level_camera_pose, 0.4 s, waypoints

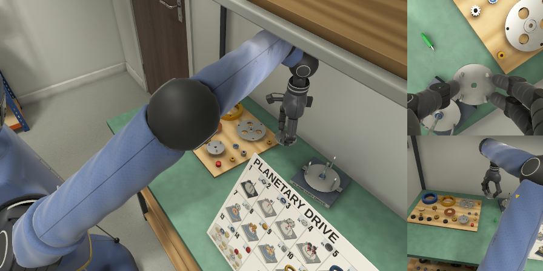R 260 713 715, 0 100 0, 14 0 99, 45, tips 0 -34 175, 15 34 177, -15 34 177. Base. Camera 844, -1 71 71, 100 2 0
R565678429500600500514500599045t500500500i500500500m500500500 B500500500

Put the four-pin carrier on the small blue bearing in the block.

R593676403500600500511500599030t500513497i500490498m500490498
